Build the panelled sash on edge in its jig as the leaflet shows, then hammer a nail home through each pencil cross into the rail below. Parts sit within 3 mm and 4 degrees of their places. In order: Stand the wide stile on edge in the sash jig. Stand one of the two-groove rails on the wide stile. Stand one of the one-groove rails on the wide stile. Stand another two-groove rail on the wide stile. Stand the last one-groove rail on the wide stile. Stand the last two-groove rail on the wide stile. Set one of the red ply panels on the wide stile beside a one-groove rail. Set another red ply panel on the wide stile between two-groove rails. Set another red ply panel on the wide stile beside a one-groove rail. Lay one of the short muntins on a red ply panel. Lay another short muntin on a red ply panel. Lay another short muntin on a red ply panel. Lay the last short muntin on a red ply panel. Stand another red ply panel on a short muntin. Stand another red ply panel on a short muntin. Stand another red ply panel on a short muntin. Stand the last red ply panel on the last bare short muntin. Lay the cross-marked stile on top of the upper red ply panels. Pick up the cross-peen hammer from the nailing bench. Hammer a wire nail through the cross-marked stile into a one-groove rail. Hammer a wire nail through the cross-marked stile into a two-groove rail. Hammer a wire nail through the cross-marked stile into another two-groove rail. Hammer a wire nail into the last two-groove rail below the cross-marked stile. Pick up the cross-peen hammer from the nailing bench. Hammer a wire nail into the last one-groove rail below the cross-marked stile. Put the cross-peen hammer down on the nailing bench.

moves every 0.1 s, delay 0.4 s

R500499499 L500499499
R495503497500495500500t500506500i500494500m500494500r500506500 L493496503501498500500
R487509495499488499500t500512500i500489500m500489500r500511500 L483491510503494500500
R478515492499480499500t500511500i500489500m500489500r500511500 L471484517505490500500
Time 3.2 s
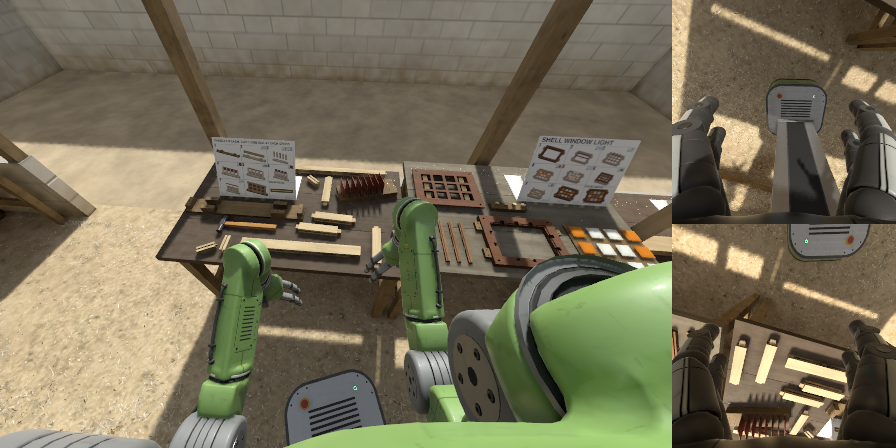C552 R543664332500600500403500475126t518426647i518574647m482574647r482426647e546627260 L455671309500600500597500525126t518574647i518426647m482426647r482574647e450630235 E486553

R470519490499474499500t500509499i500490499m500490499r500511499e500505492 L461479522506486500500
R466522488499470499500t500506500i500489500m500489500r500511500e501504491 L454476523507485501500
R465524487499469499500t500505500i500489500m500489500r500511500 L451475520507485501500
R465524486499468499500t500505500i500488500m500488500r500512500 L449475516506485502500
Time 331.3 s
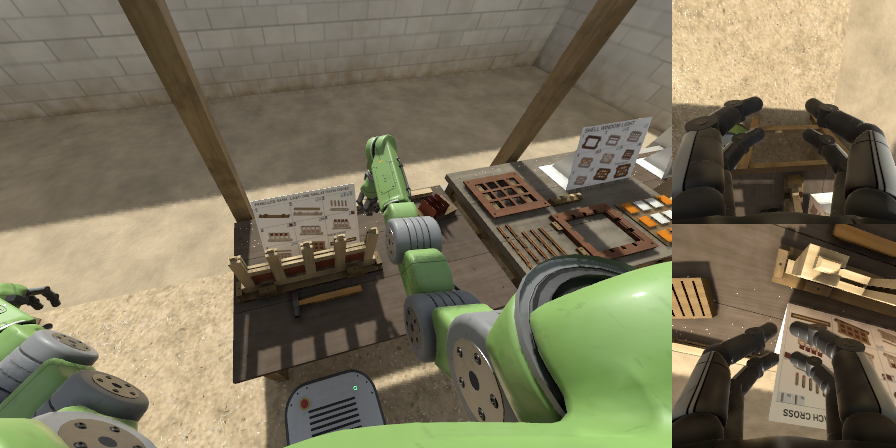C553 R533667396500600500414500449012t518486647i518514647m482514647r482486646e544604320 L309660296487599506476491597042t518529646i518470647m482471647r482529647e391608262 E486553

B519430499
B519431499
B519434499
B517439500
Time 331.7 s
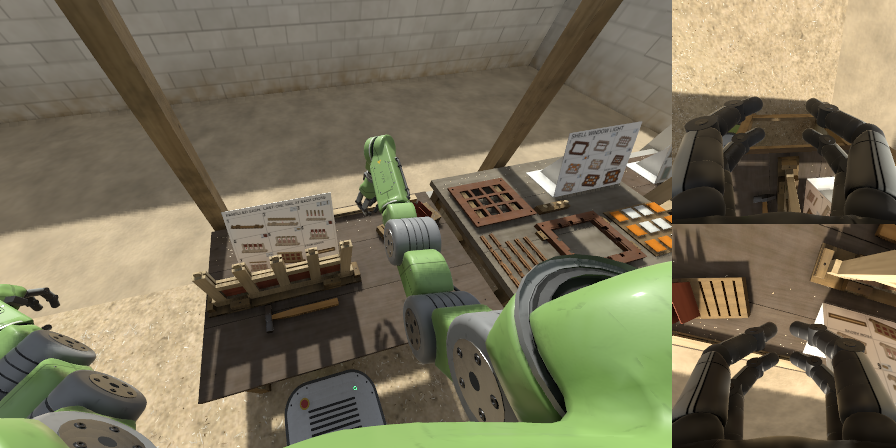C552 R533666395500600500414500449012t518486647i518514647m482514647r482486646e545604320 L309661295487599506476491597042t518529646i518470647m482471647r482529647e391608262 E486553

B515444500
B513451499
B511459499
B509467499
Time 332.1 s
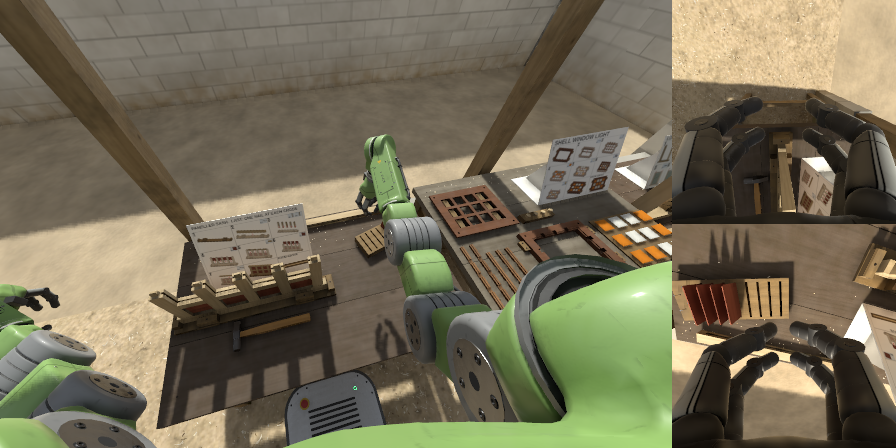C553 R532667395500600500414500449012t518486647i518514647m482514647r482486646e542604319 L308660295486599506476491597042t518529646i518470647m482471647r482529647e389608261 E486553

B507476500
B504486500
hold
hold
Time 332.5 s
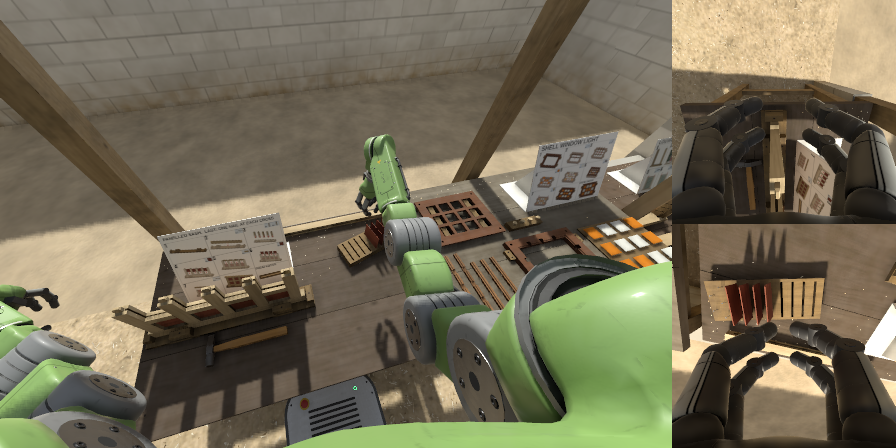C553 R532667395500600500414500449012t518486647i518514647m482514647r482486646e541604318 L308660295486599506476491597042t518529646i518470647m482471647r482529647e387608259 E486553

hold
hold
hold
hold
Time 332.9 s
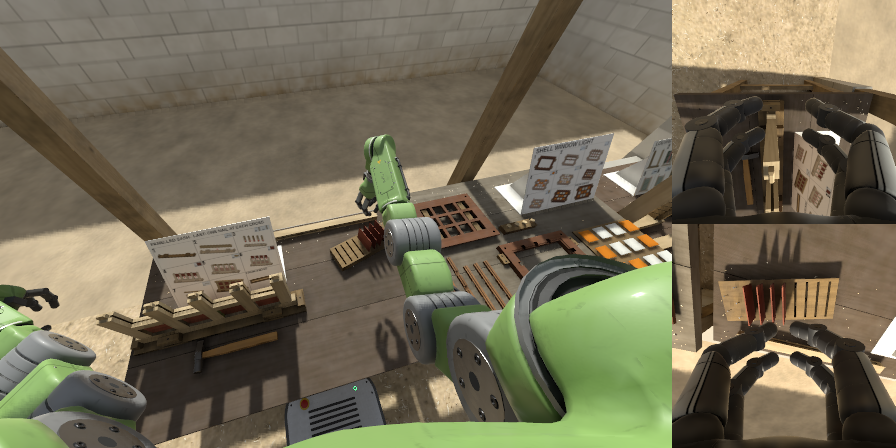C553 R531667395500600500414500449012t518486647i518514647m482514647r482486646e539604317 L308660295486599506476491597042t518529646i518470647m482471647r482529647e386608258 E486553

hold
R501502499 L502501499
R500507498e499508501 L500508498e499507501
R500514498e499516502 L500515498e499515501
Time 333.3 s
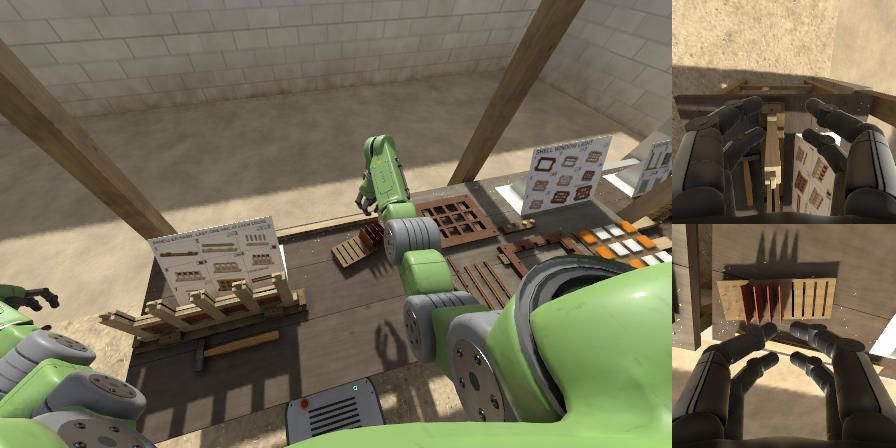C552 R532666395500600500414500449012t518486647i518514647m482514647r482486646e541604318 L309661295487599506476491597042t518529646i518470647m482471647r482529647e388608260 E486553

R501522498e500521502 L501522498e499521501
R501526499e500522502 L501525499e500522501
R502527499e500523502 L502525500e500522501
R502523499e500523502 L502522500e500522501
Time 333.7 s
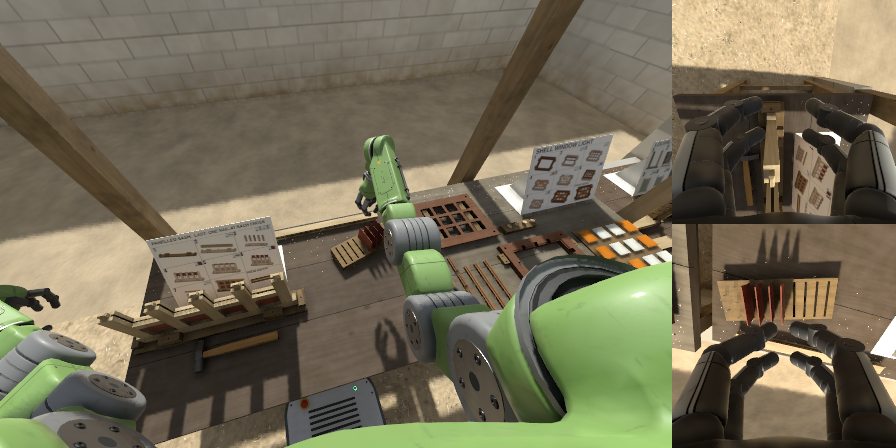C553 R532667395500600500414500449012t518486647i518514647m482514647r482486646e540605318 L308661295487599506476491597042t518529646i518470647m482471647r482529647e387609259 E486553

R501521499e499522502 L502521499e500522501
R501522498e499522502 L502521498e499522501
R501522499e499522502 L501521498e499521501
R501522499e500522502 L501521499e499521501
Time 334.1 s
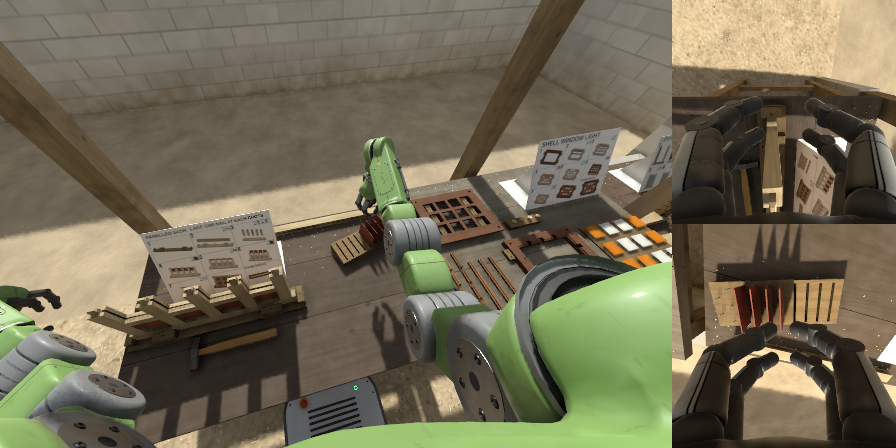C553 R532668395500600500414500449012t518486647i518514647m482514647r482486646e541606318 L309662295487599506476491597042t518529646i518470647m482471647r482529647e387609259 E486553

R501522499e500522502 L501522499e499521501
R501521499e500521502 L502520500e499521501
R501520499e500521502 L502519499e499521501
R501520499e500520502 L502519499e499521501
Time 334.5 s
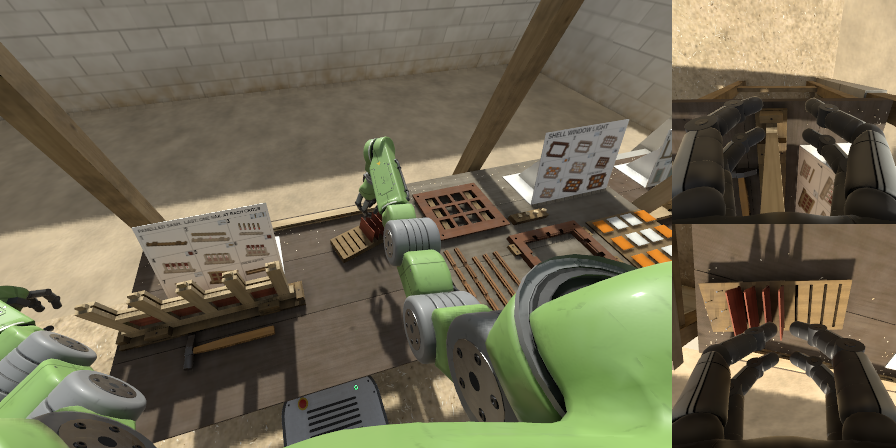C553 R532668395500600500414500449012t518486647i518514647m482514647r482486646e540606318 L309662295487599506476491597042t518529646i518470647m482471647r482529647e387609260 E486553

R501517499e500519502 L501516499e499519501
R501511499e500514502 L501510499e499514502
hold
hold
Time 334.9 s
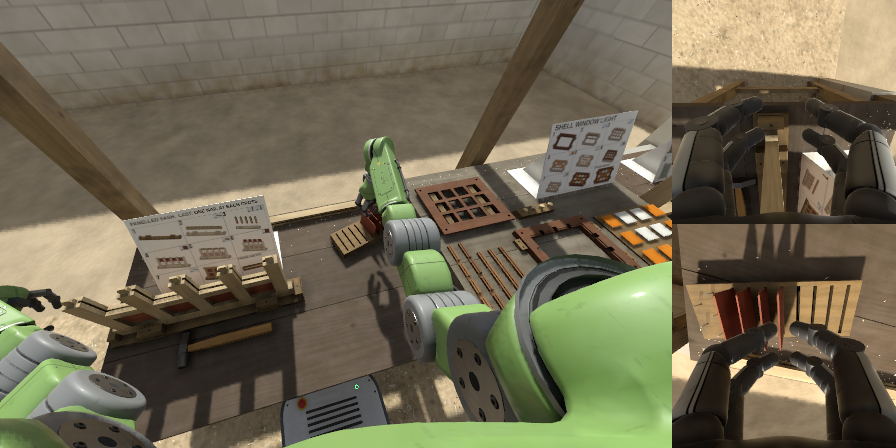C553 R532668395500600500414500449012t518486647i518514647m482514647r482486646e540606318 L309662295487599506476491597042t518529646i518470647m482471647r482529647e387609259 E486553

hold
hold
hold
R503509500501500498500
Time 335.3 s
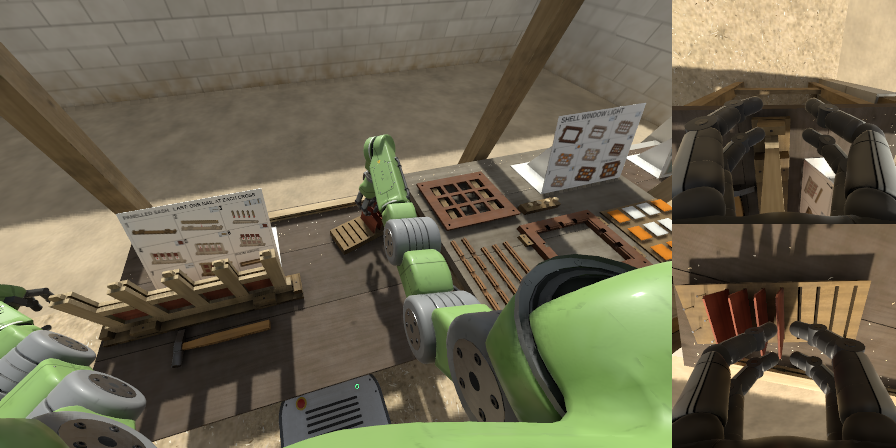C553 R532666395500600500414500449012t518486647i518514647m482514647r482486646e540604318 L309661295487599506476491597042t518529646i518470647m482471647r482529647e387608259 E486553

R505518500502500496500
R505522500
R502519499
R499515498
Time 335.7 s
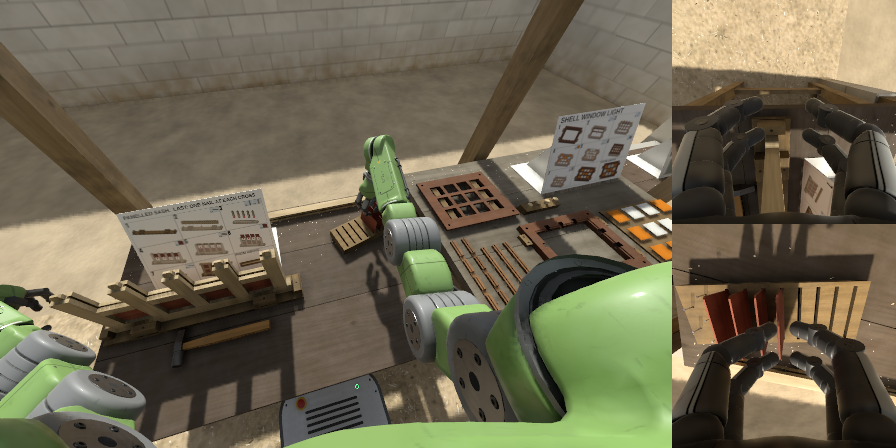C553 R532667395500600500414500449012t518486647i518514647m482514647r482486646e540605318 L309661295487599506476491597042t518529646i518470647m482471647r482529647e387608260 E486553

R497511496
R497506497
R499502498
hold
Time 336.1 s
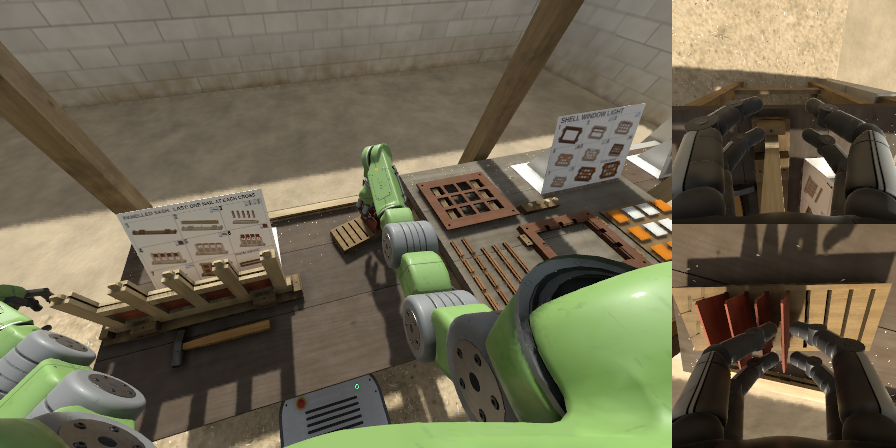C553 R533675395504600502414504449012t518486647i518514647m482514647r482486646e540608318 L309661295487599506476491597042t518529646i518470647m482471647r482529647e387608259 E486553

hold
Rt500505500i500495500m500495500r500505500
hold
Rt500505500i500495500m500495500r500505500
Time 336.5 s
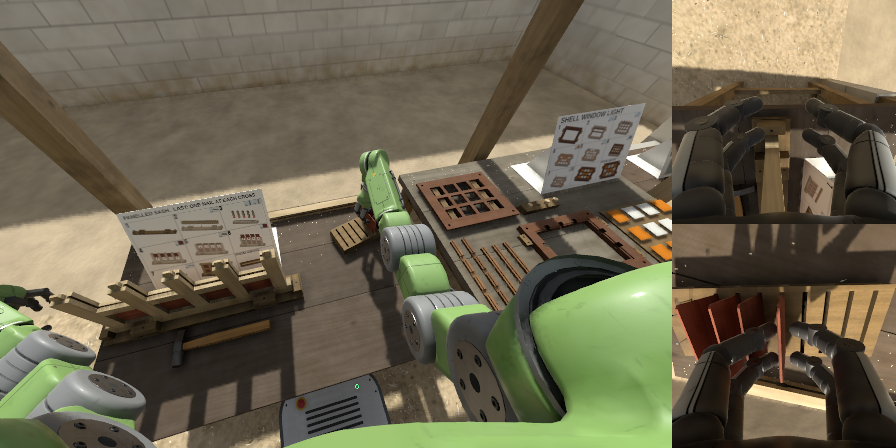C553 R532678395504600502414504449012t518486647i518514647m482514647r482486646e539609317 L309661295487599506476491597042t518529646i518470647m482471647r482529647e387608260 E486553

Rt500505500i500495500m500495500r500505500
Rt501500500i500499500m500499500r500502500
Rt500512494i500482491m500482491r500517491
Rt500523486i500467478m500467478r500532479
Rt500531479i500458467m500458467r500542467
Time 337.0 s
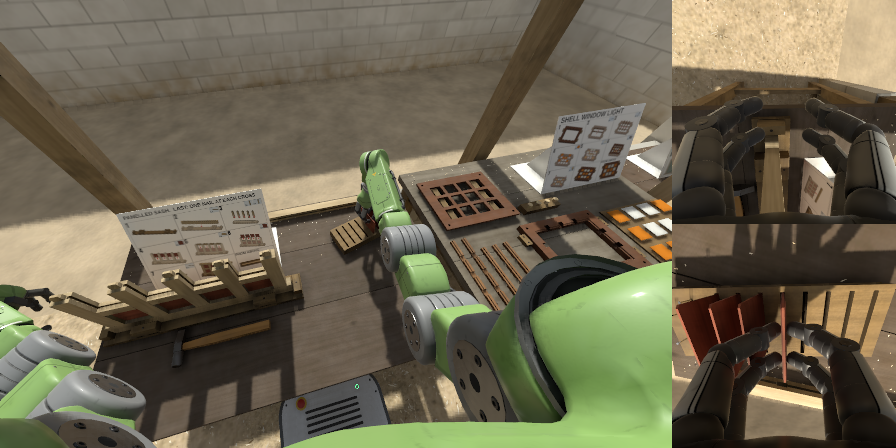C553 R532678395504600502414504449003t518491647i518510647m482510647r482491647e539609317 L309661295487599506476491597042t518529646i518470647m482471647r482529647e387608260 E486553

Rr500541469
Rt500529480m500459469r500540469
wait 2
R501486499
R499472498500500499500
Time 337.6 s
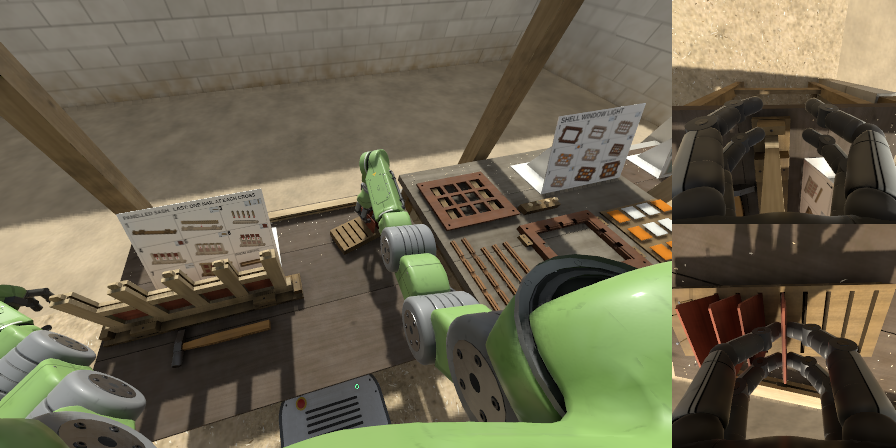C553 R532678395504600502414504449000t518494645i518508646m482507646r482493645e539609317 L309661295487599506476491597042t518529646i518470647m482471647r482529647e387608260 E486553

R493464498500499499500
R485466497500497499500
R470466497499492500500
R457468496499488500500
R449468494499486500500
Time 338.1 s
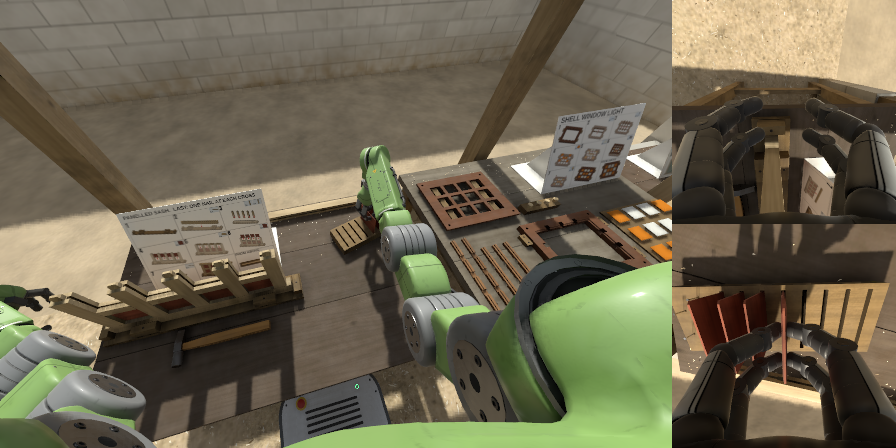C553 R531671395504600502414505448000t518494645i518508646m482507646r482493645e539606316 L309661295487599506476491597042t518529646i518470647m482471647r482529647e387608259 E486553

R447469491499486500500
R447468489499486500500
R447469487499486500500e473474502 Le499500501
R448470485499486500500e473477501
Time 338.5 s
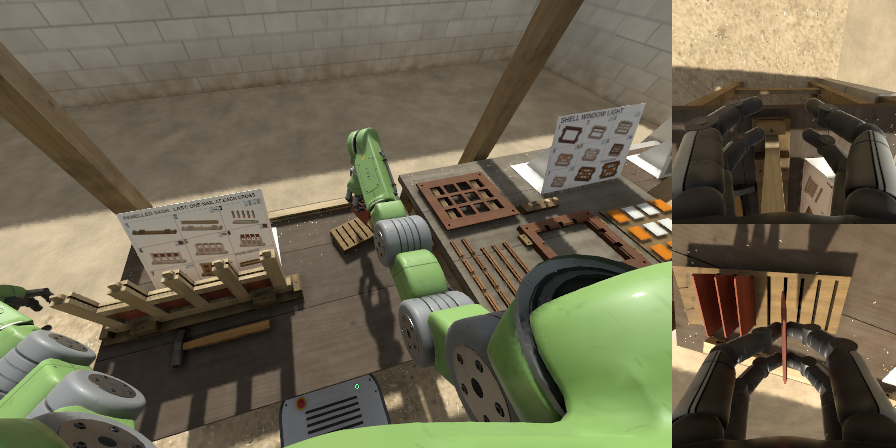C553 R517657394505600502422505438000t518494645i518508646m482507646r482493645e531600317 L308661295487599506476491597042t518529646i518470647m482471647r482529647e387608260 E486553

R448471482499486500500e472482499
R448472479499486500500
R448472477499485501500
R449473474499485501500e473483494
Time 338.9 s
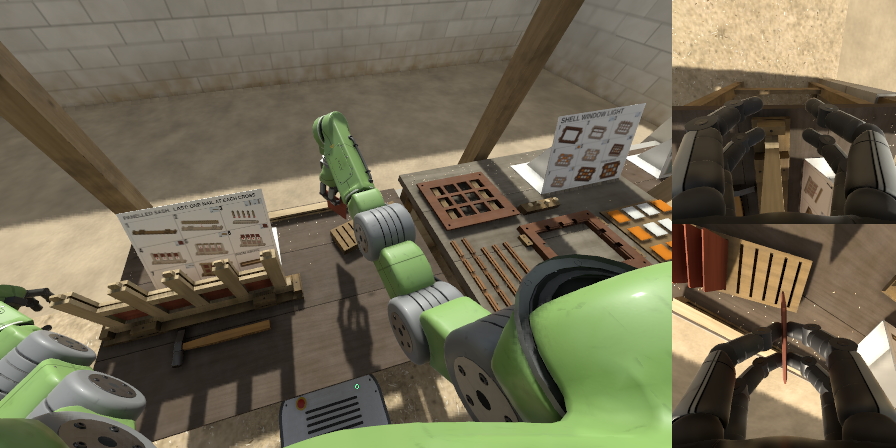C553 R495645389505600502436505424000t518494645i518508646m482507646r482493645e520591317 L309661295487599506475491597042t518529646i518470647m482471647r482529647e387608260 E486553

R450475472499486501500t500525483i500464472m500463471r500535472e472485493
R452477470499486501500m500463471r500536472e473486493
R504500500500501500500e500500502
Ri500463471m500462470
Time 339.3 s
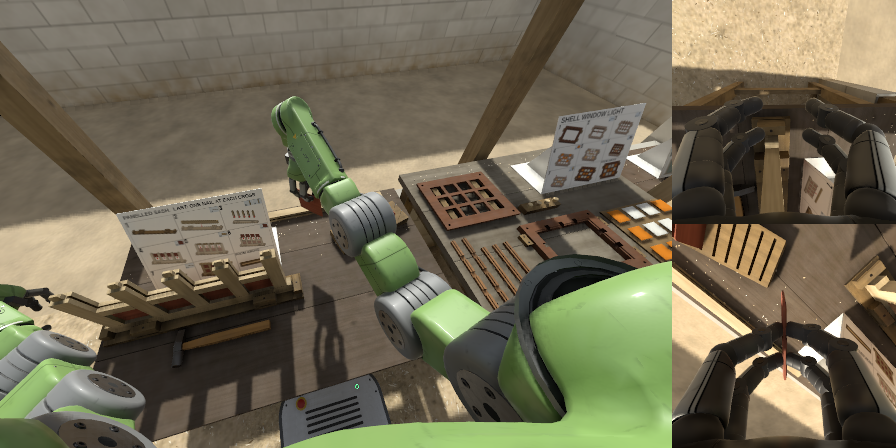C553 R473633381504600502453504412000t518497644i518503644m482504644r482497643e509583314 L309661295487599506476491597042t518529646i518470647m482471647r482529647e387608260 E486553

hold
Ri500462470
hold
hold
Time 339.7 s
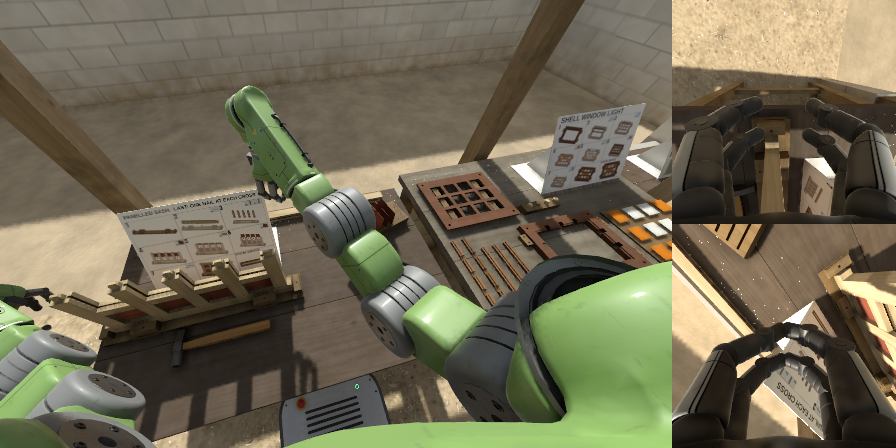C552 R466629377505600502460504409000t518497644i518505645m482505645r482496644e508582314 L309661295487599506475491597042t518529646i518470647m482471647r482529647e389608260 E486553

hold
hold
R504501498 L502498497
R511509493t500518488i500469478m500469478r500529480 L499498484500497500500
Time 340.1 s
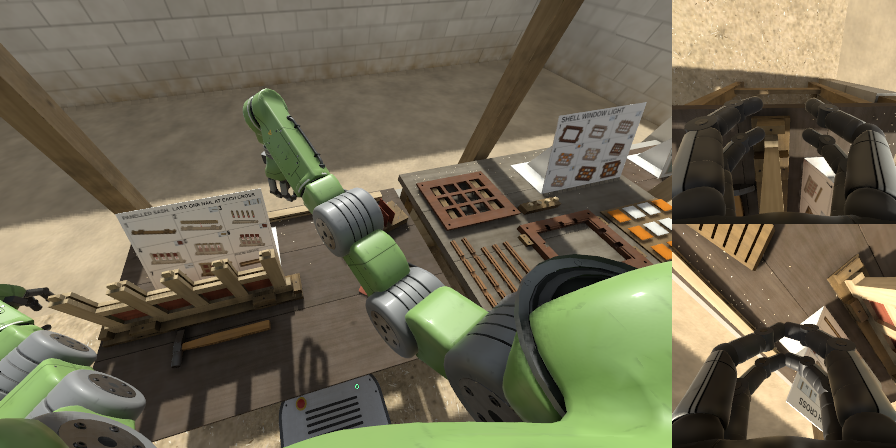C553 R466629377504600502459503409000t518496644i518505645m482505645r482496644e507582313 L309660295487599506476491597042t518529646i518470647m482471647r482529647e387608259 E486553

R519518485t500489502i500502499m500502499r500497500 L494498467500494500500
R528527477t500457505i500542504m500541504r500457505 L490498451500491500500
R534532472500501501500t500451503i500555502m500550502r500446502 L487498441500489500500
R538536470t500459499m500546500 L486498436500488500500
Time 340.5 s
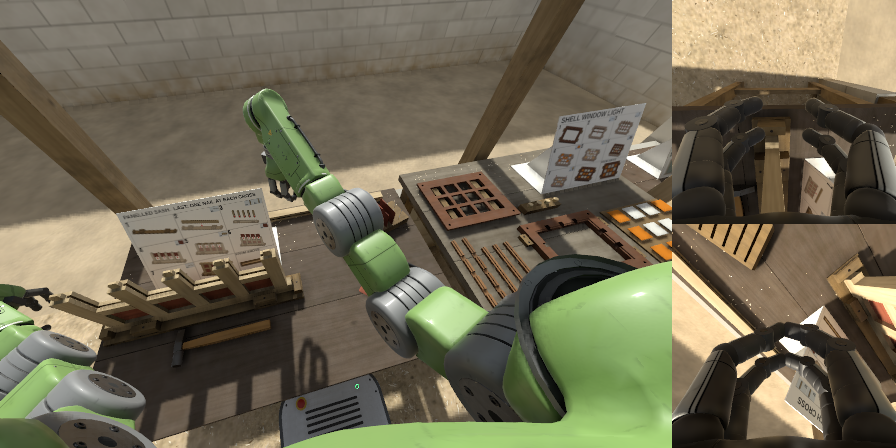C553 R466630377504600502459504409000t518496644i518505645m482505645r482496644e508584312 L309660294487599506475491596042t518529646i518470647m482471647r482529647e388608258 E486553

R539538471499501500500r500476497 L486499436500488501500
R539538472498501500500 L486498439500488501500
R540539473498502500500 L487498442499488500500
R541539475i500501500 L490498453499491500500
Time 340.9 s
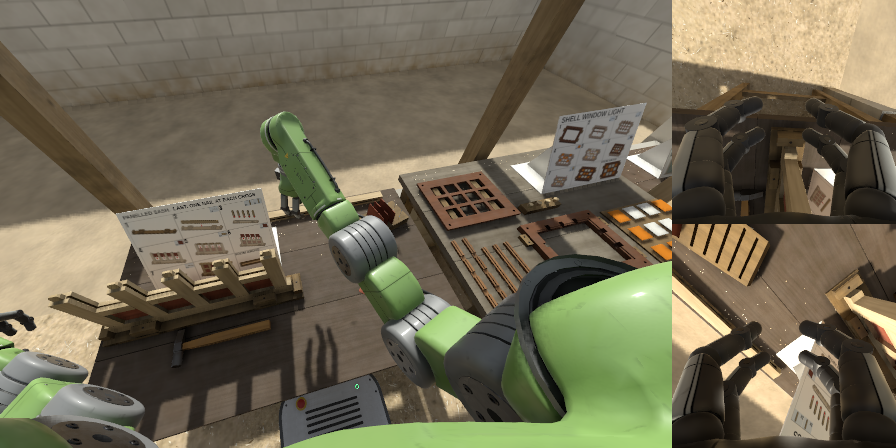C553 R478641368503600503458504409076t518453649i518544649m482543649r482456649e519598301 L304660274486599505462491592042t518529646i518470647m482471647r482529647e386610248 E486553

R542539477499502500500 L493500465499493500500
R543539481 L497498481
R543540484499502501500
R542539490499502501500 L501499500500500501500
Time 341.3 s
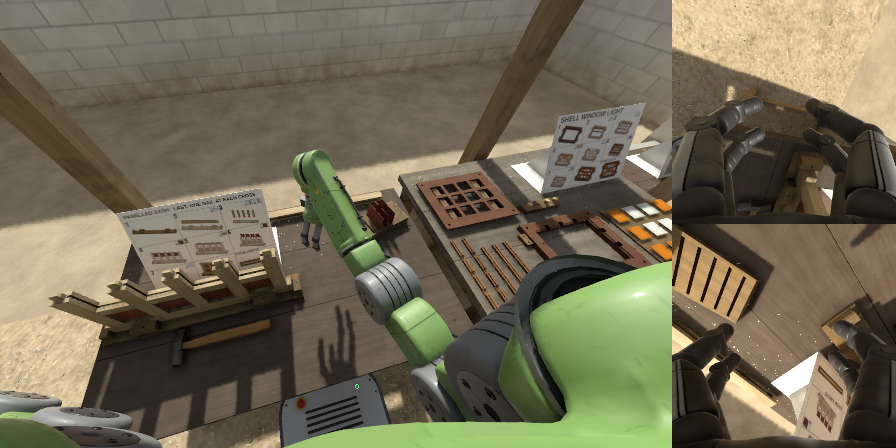C552 R493657357502600501456502410102t518441646i518559647m482558647r482441647e530611288 L298660250486599502448491585042t518529646i518470647m482471647r482529647e382609239 E486553

R540536495500502501500
R533528499500502501500 L501499500
R525520500e506505495
R514510501500501500500e503501498
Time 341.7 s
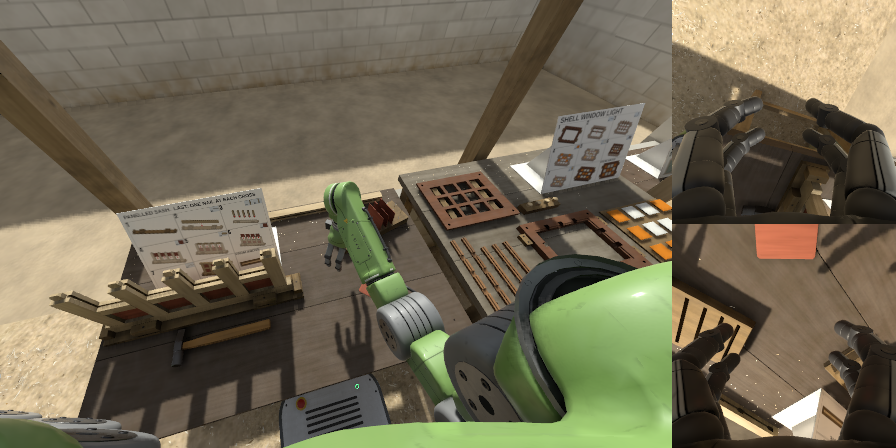C552 R511673350501600500454501411102t518441646i518559647m482558646r482441647e539621278 L296660243486599501444491582042t518529646i518470647m482471647r482529647e382608237 E486553

Re501500499
hold
hold
hold
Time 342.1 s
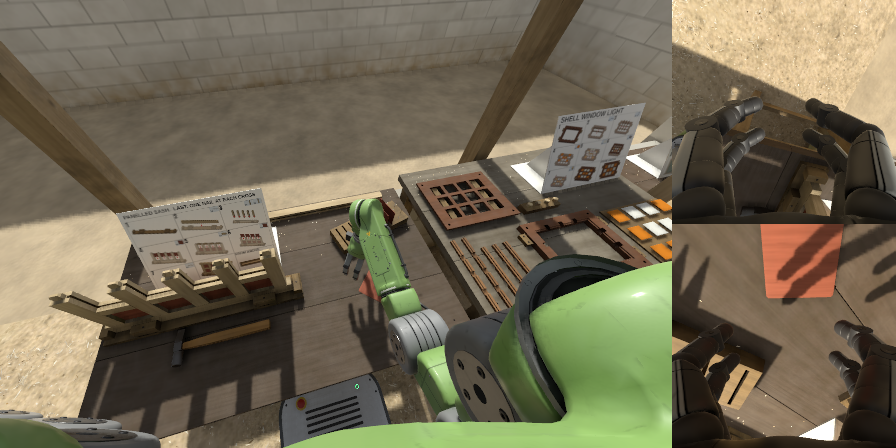C552 R522684349500600500452500412102t518441646i518559647m482558646r482441647e542624275 L296660243485599501444491582042t518529646i518470647m482471647r482529647e382608237 E486553

R501499499
B496498500
B485492500
B471484500
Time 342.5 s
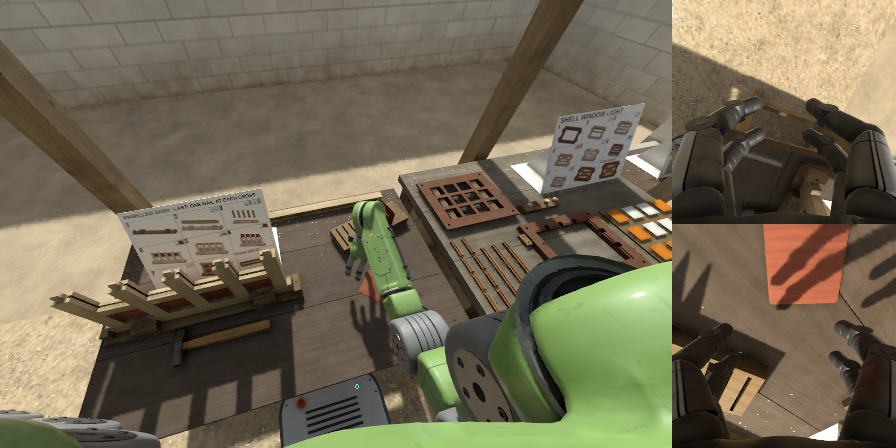C552 R523685350500600500452500412102t518441646i518559647m482558646r482441647e542624275 L296660243485599501444491582042t518529646i518470647m482471647r482529647e382608237 E486553

B461479500
B461478500
B468483500
B483491500
hold
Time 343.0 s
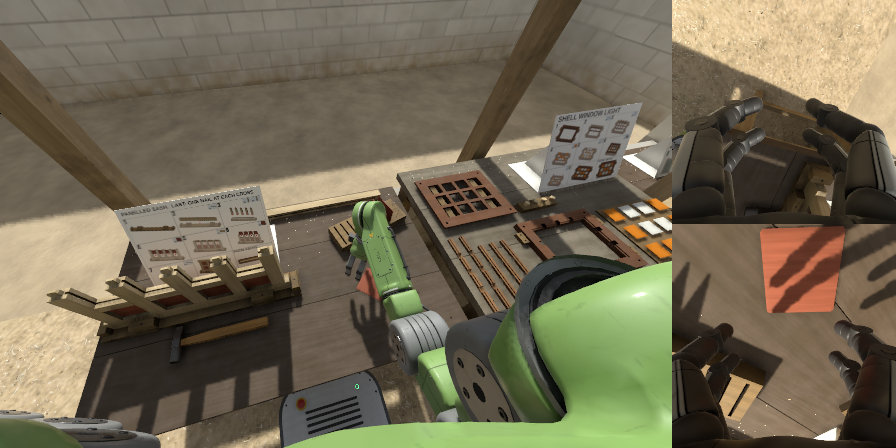C553 R524685348500600500452500412102t518441646i518559647m482558646r482441647e546624270 L297661242486599501444491582042t518529646i518470647m482471647r482529647e386609232 E486553

L494507507
hold
hold
hold
